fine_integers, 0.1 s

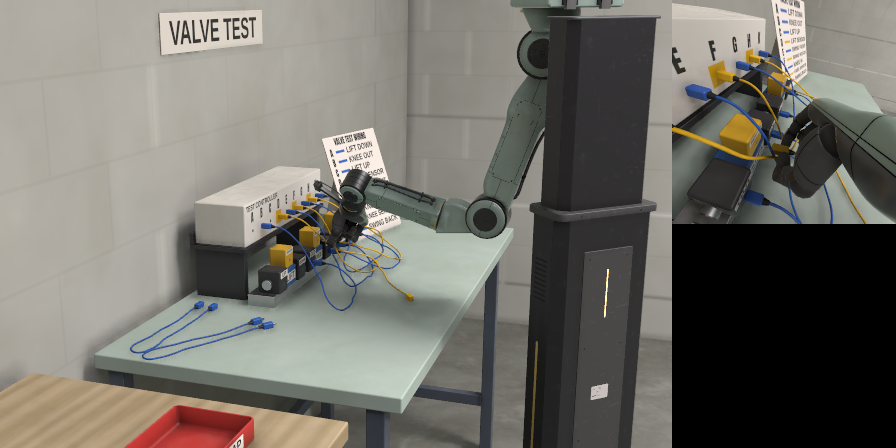R 555 329 90, 31 30 -90, 69 -72 0, 2, tips 22 41 129, 25 68 131, 8 55 75, -14 52 67. Base. Camera -1643 1250 748, 89 -38 -24, -39 -92 -1
55477,32864,8977,-27017,-10911,-6107,157,2201,4083,12860,2530,6839,13114,819,5461,7492,-1360,5167,6734,0,0,0

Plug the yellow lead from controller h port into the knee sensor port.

55616,33136,8978,-27465,-10236,-5968,0,2335,5017,12435,2664,5854,12583,822,5463,7482,-1363,5163,6743,3,0,0
